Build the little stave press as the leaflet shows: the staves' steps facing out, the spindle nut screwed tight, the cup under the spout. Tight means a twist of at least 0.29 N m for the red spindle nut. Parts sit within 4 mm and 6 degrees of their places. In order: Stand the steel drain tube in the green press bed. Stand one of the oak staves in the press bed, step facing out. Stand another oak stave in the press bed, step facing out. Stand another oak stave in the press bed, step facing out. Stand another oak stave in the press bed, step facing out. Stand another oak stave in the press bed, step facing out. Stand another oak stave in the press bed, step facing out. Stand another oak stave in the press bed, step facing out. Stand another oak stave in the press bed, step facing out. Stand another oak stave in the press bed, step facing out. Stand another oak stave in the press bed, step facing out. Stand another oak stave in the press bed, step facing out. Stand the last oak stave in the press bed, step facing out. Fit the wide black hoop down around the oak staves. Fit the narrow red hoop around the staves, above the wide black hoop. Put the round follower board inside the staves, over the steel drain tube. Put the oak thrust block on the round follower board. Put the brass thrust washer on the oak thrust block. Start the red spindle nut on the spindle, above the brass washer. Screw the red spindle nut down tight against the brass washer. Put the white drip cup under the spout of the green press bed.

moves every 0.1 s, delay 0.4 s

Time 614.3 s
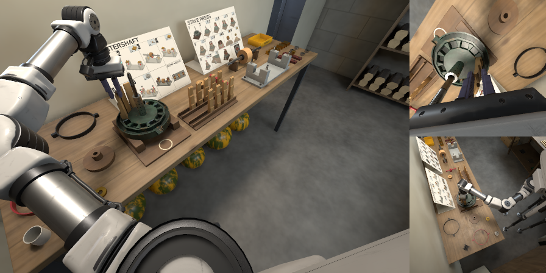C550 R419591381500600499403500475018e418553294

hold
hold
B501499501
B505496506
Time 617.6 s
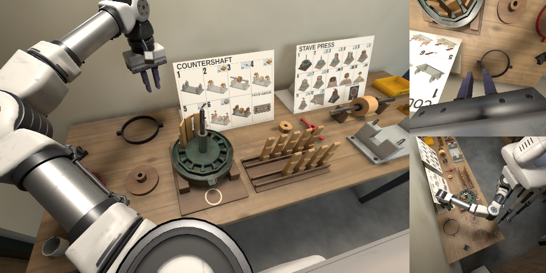C550 R455582379499600500421499438022e424545298

R562508482500479500500e519493517
R562508480500479499500e518503520
R561508476500480499500e519502520
R559508473499480499500e521504521
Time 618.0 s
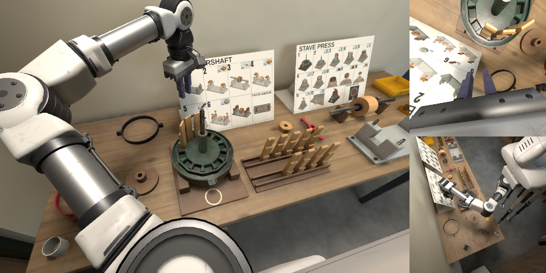C550 R485587376500600500446500416022e430542304

R558507471499480500500e523505522
R557508471499479500500e527501521
R557508471500479500500e530504523
R557509470500480499500e533506523
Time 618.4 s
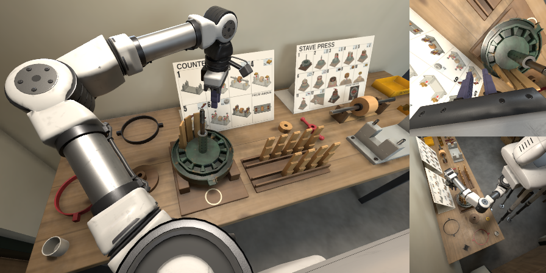C550 R510590367500600500473500404022e438541312

R556511470500481499500e536502521
R551512473500482500500e537503519
R539513479500486500500e530513518
R525514487499491499500e519515513
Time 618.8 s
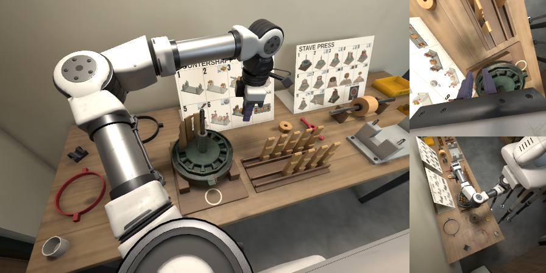C550 R534594355500600500502500400022e449542321

R512509494499495499500
hold
hold
hold
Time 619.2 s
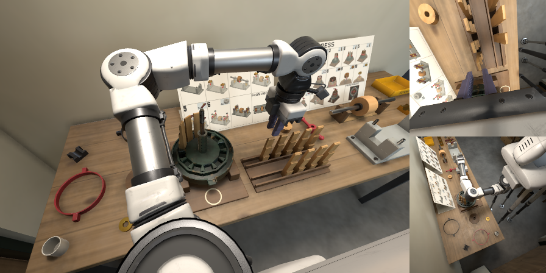C550 R553599345500600500524500403022e464544330

R498505502500501500500
R496511503
R496515502
R497516501
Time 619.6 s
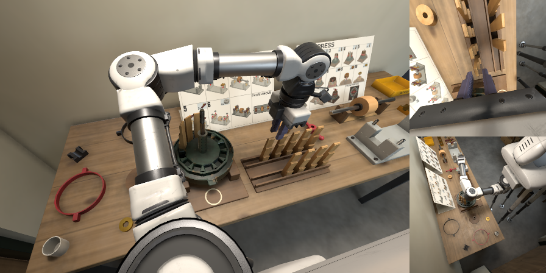C550 R555600344500600499527499404022e466546331

R499514501
R500510500
R500505500
hold
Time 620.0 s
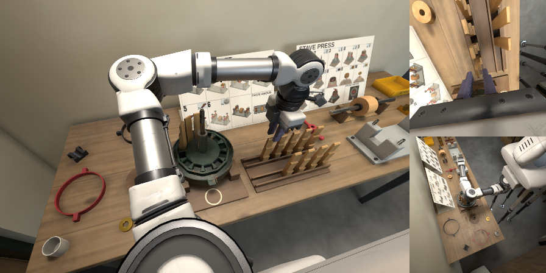C550 R554605345500600499526499404022e465548331

hold
R500500500500500500478
hold
hold
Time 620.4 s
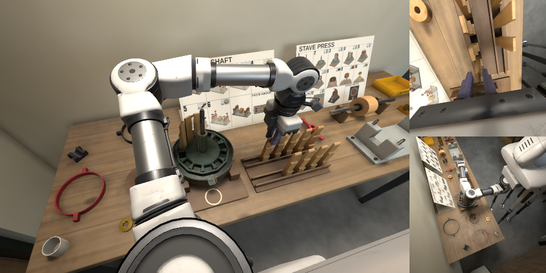C550 R554608345500600499526499404022e465550332

hold
hold
hold
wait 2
R500487500
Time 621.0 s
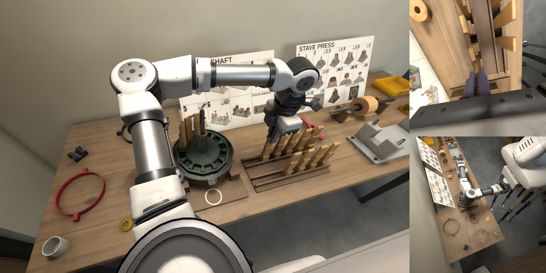C550 R554608345500600499526499404007e465550332

R500474501
R500464501500496500500
R499462500500490500500
R496466501500480500500
R492474502500471500500e495490494
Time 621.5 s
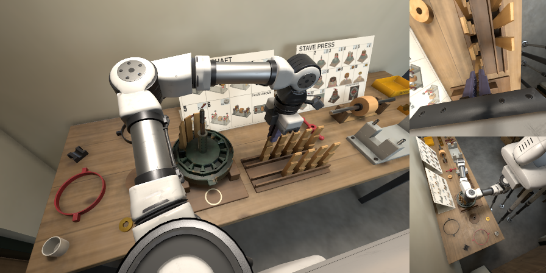C550 R554607345500600499526499404007e465549332

R487480503500467500500e491499496
R483485504500466500500e487496493
R479490505499466501500
R477492505499465501500e482495489
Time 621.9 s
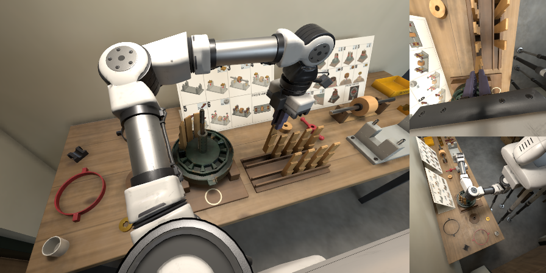C550 R553591345501600500545499411007e465541329

R474495506500465500500e480504491
R472497507500466500500e478502489
R471497507500466500500e478494484
R472496506500466501500e480492483
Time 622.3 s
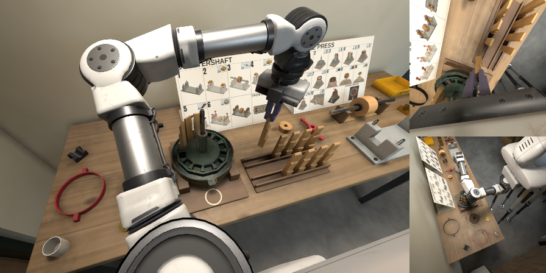C550 R545585347500600500582499443007e459539326

R472497505500466501500e481504489
R472497506499466500500e481505489
R472498507499465500500e481498485
R472496507500465500500
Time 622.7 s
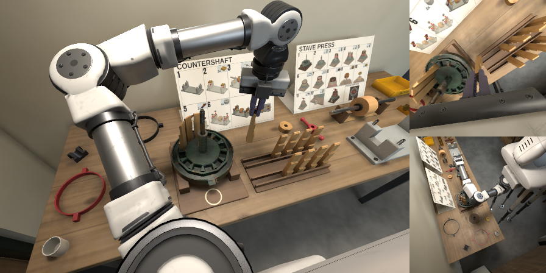C550 R535583349501600500599499483007e450538320

R472496506500466501500e484498485
R471497506500466501500e483506488
R472498507500466500500e484503486
R472498506500466500500e486495482
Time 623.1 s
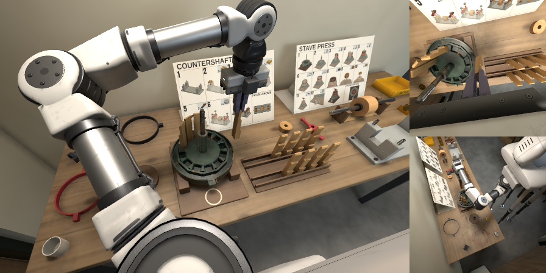C550 R522582352500600500592500538007e442539315

R473499506499466500500
R475501506499469500500e489499487
R483508504500477500500e490512496
R492513502500486501500e492515501
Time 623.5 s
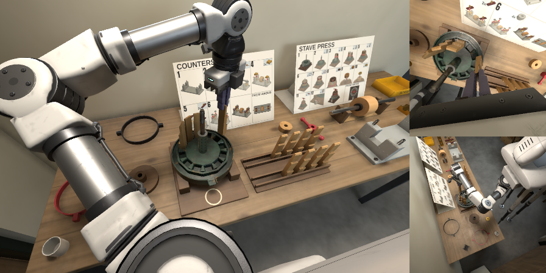C550 R510581355500600501563499577007e435538308

R498510500500494501500
R499504500500498500500
hold
R500500500
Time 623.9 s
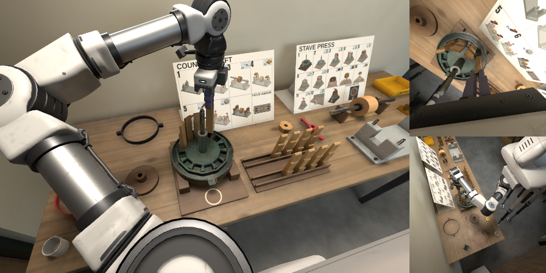C550 R502583356500600500529500596007e431539303

R500500500
R498503499500500501500
R496507498
R497511499501499501500
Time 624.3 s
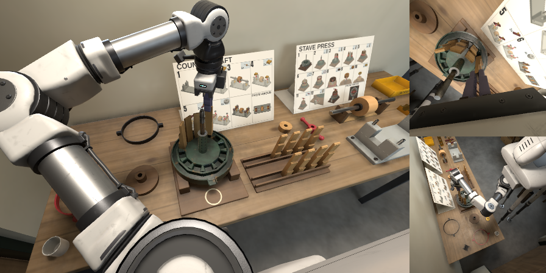C550 R501585356500600500525500597007e430541303

R499512499
R500512500500500500500
R500511500
R501507500
hold
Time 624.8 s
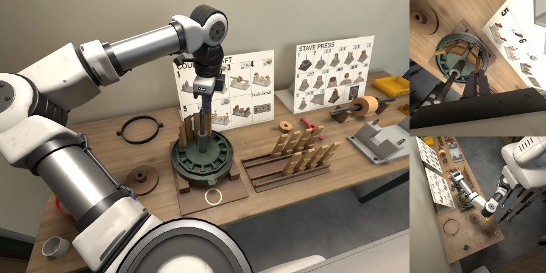C550 R500586356499600500525500597007e429542303

hold
hold
R500501500500500500514
R500501500500500500511
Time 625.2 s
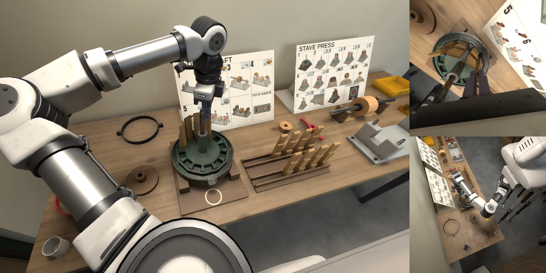C550 R500591356499600501525500597007e428543303

hold
hold
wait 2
R500492500500501500500
R500480500500502500500
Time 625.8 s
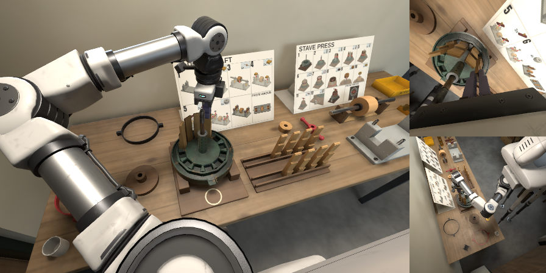C550 R500591356499600501525500597013e428543303

R505477498500509500504
R516484494500521500500
R525494491500531500500
R531501488500535500500
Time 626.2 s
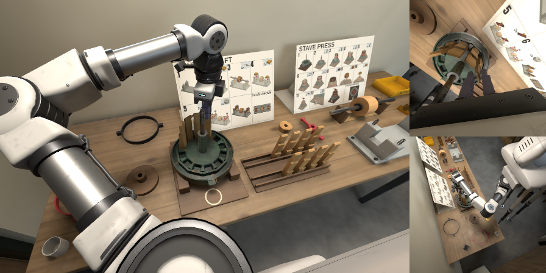C550 R500590356499600501526500597018e428543303

R532505487500535500500e514512521
R533507487500535500500e515514522
R533507487500534499500
R534507487500534500500
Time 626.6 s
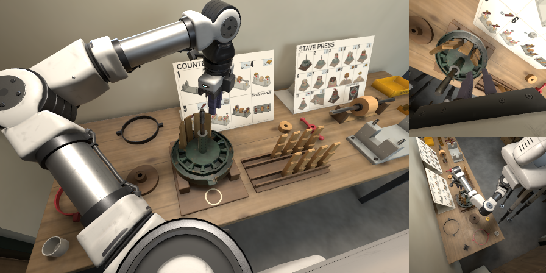C550 R507584353499600501555500583022e432541306

R534507486500535500500
R533507486500535500500
R533507487500535499500
R533507487500535499500e525513520
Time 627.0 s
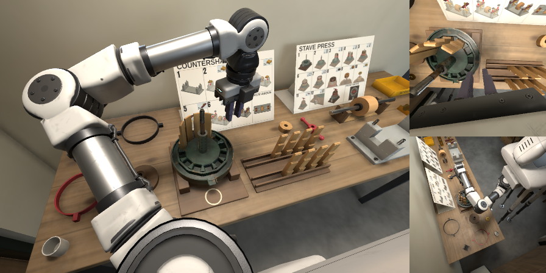C550 R521587348500600501588500547022e438546315

R533507487500535500500e527510519
R533507487500534500500e526496513
R533507487500534500500e527492511
R533507486500535500500
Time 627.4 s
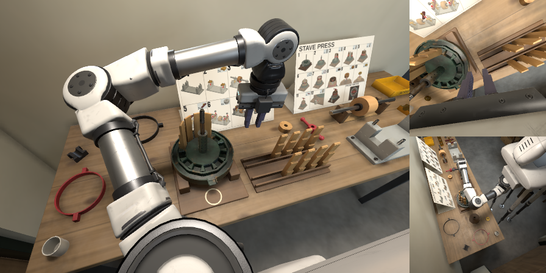C550 R535590343500600501600500497022e447549323

R533507486500535499500
R533508487500534499500
R532508487500534499500
R532510487501534500500
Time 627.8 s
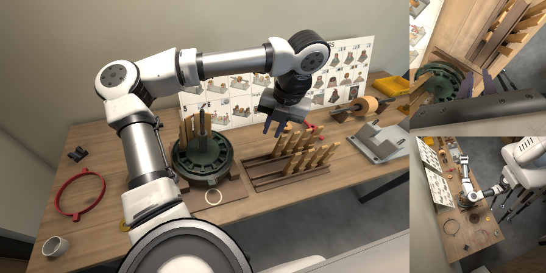C550 R547592338500600501589500455022e459550329

R527512489501529500500
R519513493500521499500
R510511496500512499500
R504506498500505500500
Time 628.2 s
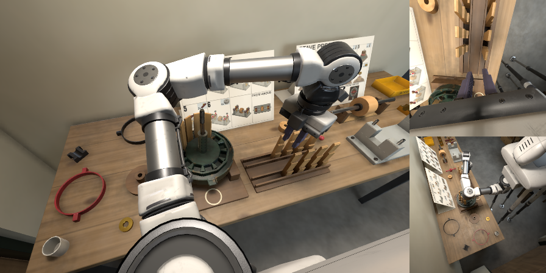C550 R563596332501600500552500414022e472553335

hold
hold
hold
R499500501
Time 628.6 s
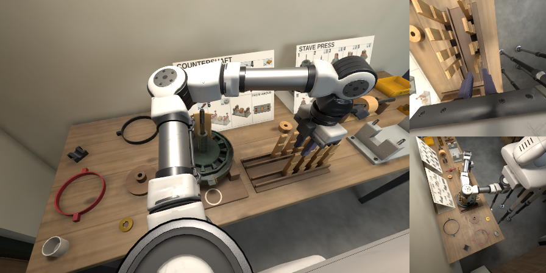C550 R570601329501600501527500404022e480557338

R499500502 B499499500
R498500503 B497498500
R496500503 B495497500
R495500504 B494496500
R494499506 B493496500
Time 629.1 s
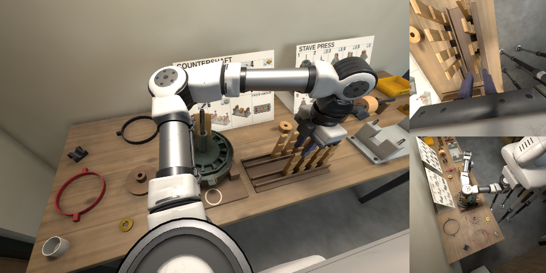C550 R570601329501600500527500404022e481557338

R493500507 B492495500
R491500507 B490494500
R491500508 B489493501
R490500510 B488492501
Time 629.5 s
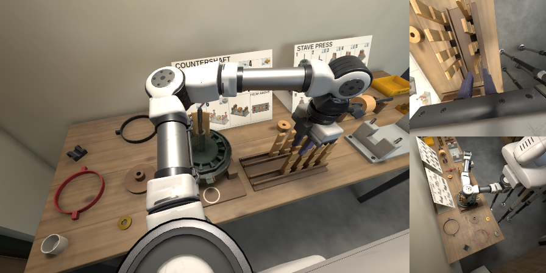C550 R568601331501600500527500404022e479557338

R489500510e490507499 B487492500
R489500511e488505498 B487491500
R489500511e490504498 B486491500
R488500512e488501497 B486491501
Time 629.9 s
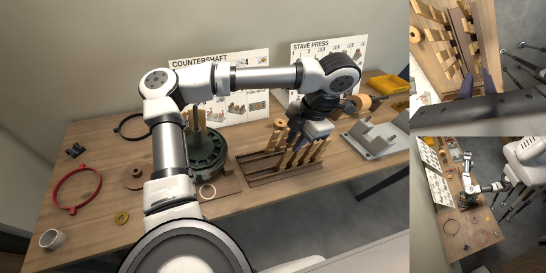C550 R565601334501600500527500404022e476557337

R488500511 B485491500
R487500511 B486491500
R488500512 B486491500
R488500512 B486491501
